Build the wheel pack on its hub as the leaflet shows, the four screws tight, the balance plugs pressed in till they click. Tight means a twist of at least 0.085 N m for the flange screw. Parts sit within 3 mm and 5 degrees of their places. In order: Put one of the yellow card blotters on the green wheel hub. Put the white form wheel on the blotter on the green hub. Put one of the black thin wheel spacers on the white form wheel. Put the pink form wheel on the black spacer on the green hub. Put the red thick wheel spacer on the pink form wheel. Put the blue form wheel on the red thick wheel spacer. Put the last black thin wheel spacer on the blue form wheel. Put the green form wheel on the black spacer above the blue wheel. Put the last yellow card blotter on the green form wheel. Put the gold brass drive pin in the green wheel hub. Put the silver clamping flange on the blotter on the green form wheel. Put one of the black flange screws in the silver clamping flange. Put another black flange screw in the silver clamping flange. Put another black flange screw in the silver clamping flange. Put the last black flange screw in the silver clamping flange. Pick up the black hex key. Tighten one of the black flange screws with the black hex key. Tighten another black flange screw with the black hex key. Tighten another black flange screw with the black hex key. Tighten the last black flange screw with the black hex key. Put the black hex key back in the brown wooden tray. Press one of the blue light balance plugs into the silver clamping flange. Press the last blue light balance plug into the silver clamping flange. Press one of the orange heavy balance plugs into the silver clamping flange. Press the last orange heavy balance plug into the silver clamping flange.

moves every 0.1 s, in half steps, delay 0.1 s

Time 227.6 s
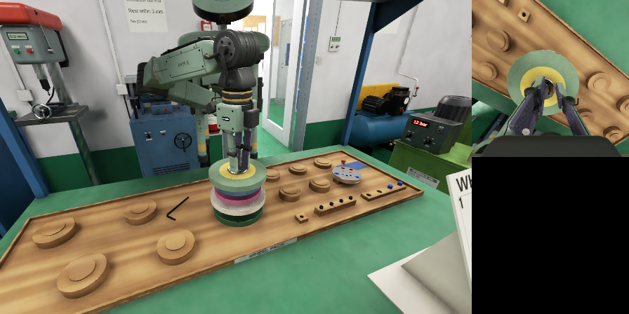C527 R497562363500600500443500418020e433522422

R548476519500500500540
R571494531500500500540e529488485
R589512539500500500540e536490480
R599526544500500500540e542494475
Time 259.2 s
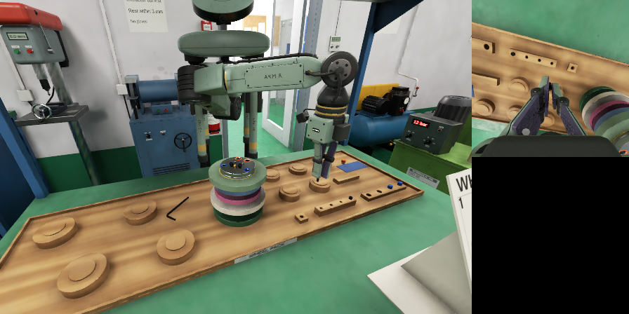C527 R548570368501600500417501444004e468523404

R383450506501516502500e412476545
R383450506501516502500e416478549
R383452506501516502500e421482552
R380460505501516502500e422488554
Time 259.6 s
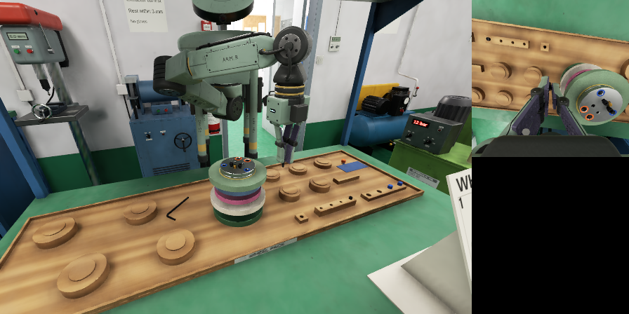C527 R523560370501600500411500453004e450518413

R382468504501516502500e429494553
R396482502501514502500e440498547
R418494502501510502500e453502538
R450502501501506502500
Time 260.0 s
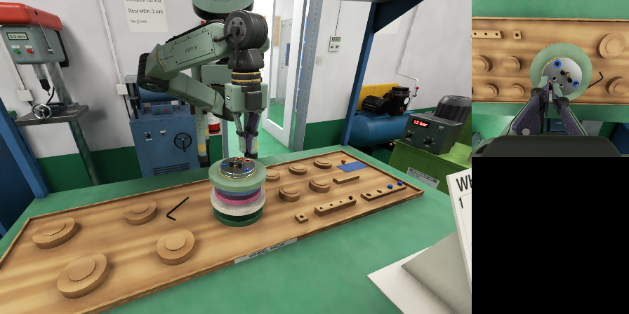C527 R501554371501600500407500463004e434517425

R476508500501504502500
R492508499
hold
R500502500
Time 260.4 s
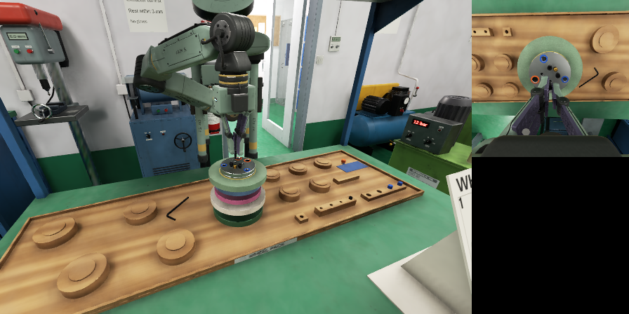C527 R496555371500600500406500465004e430518428

hold
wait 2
R500502500
R499506498
R499508498
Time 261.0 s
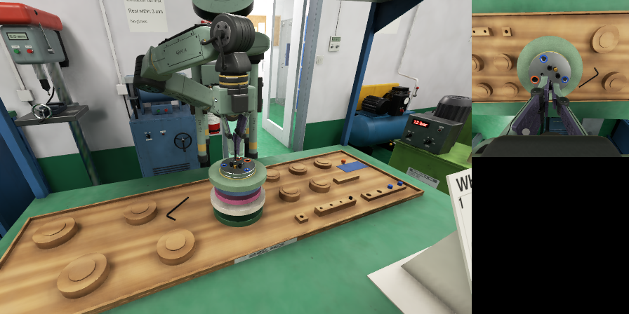C527 R496555371500600500406500465004e430518428

R500510500
R501512502
R498512501
R497510500
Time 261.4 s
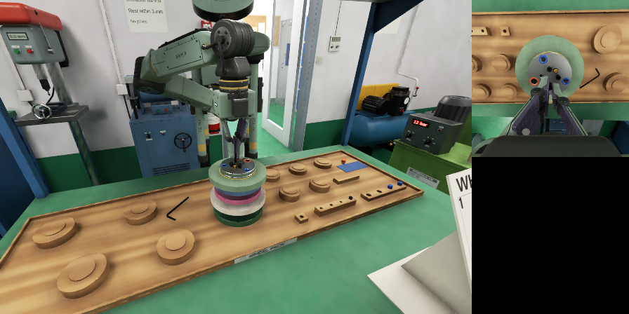C527 R496558371500600500406500465004e430519427

R500510500
R500508500
R500504500
hold
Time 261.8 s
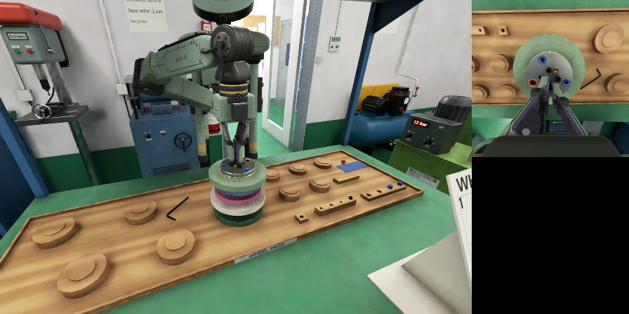C527 R495560371500600500406500465004e429520427

hold
R500500500499500498510
hold
hold
hold
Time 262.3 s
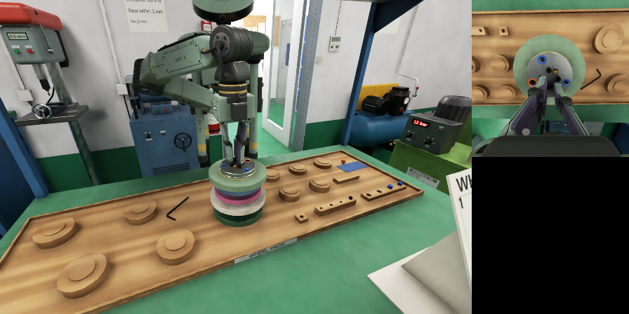C527 R495560371501600500406500465015e429520428

hold
R503494500
R508486501
R524480500
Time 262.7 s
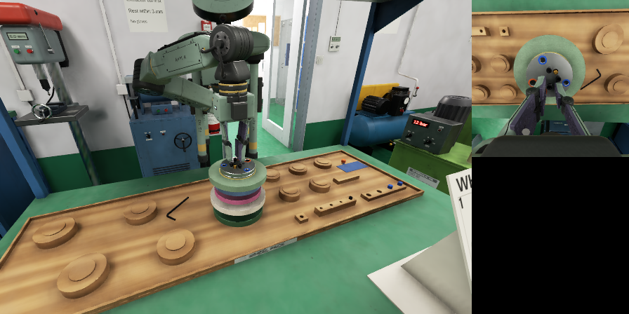C527 R496559371501600500406501465016e429520427

R544482499501500502506e534480484
R572494498e549480471
R592508500e556496457
R601524500e559522443
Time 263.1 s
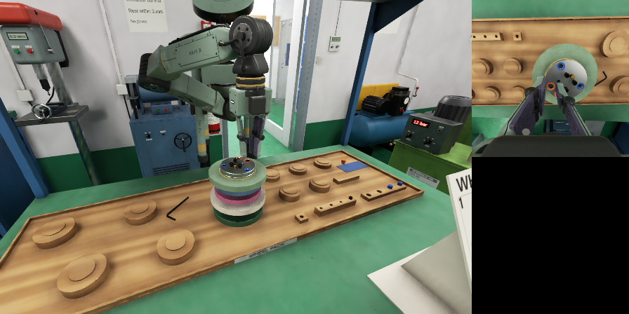C527 R508556370500600500406500465022e436517423

R602536502e561530445
R605546502499500498500
R603546503
R602548502e572516461
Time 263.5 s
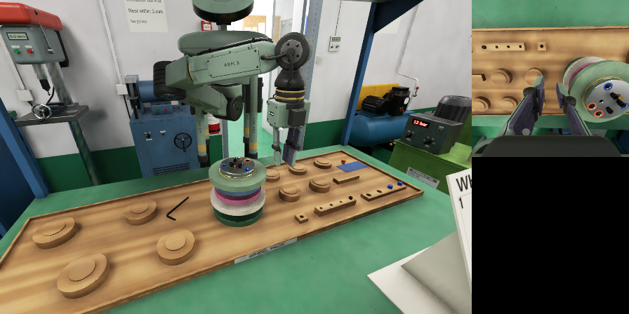C527 R529564371500600500406500465022e449521412

R605550499e581512465
R607552498
R605550499
R602550499e587524475
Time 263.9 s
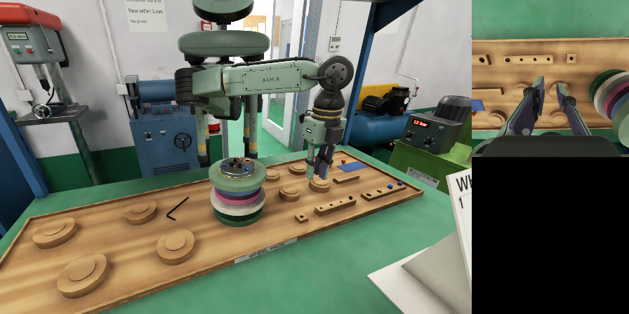C527 R552575370500600500406500465022e467525404

R598546500e585522482
R591544501e579522487
R578538501
R554526501
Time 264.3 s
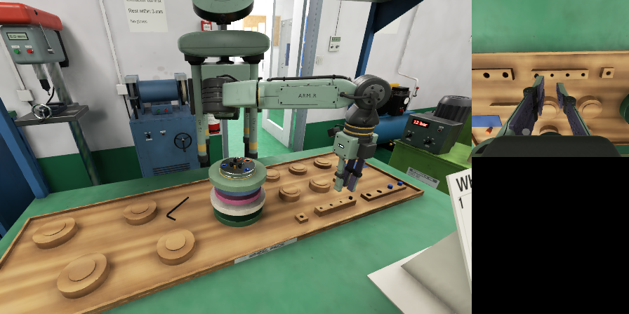C527 R572585371500600500406500465022e485530399

R530516501
R511506498
hold
R500500500
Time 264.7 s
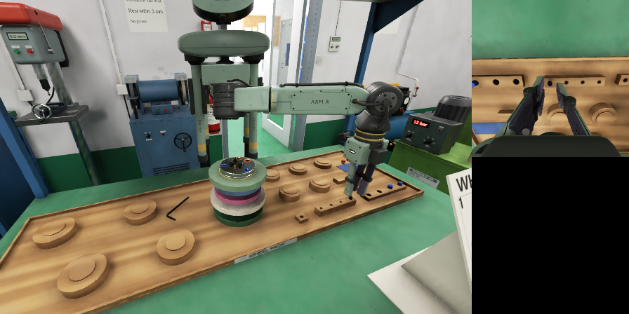C527 R578588371500600500406500465022e493533399

hold
R500504500
R498514501
R497522503
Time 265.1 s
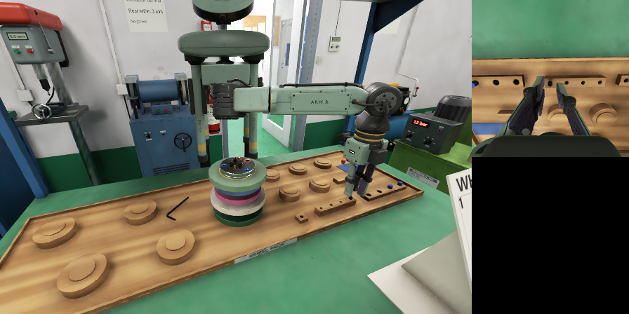C527 R578588371500600500406500465022e492533399

R497524500
R499518498500500500484
hold
hold
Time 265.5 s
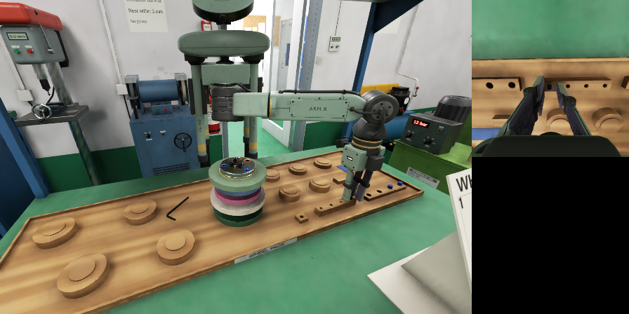C527 R578593371500600500406500465021e492535398

hold
hold
hold
hold
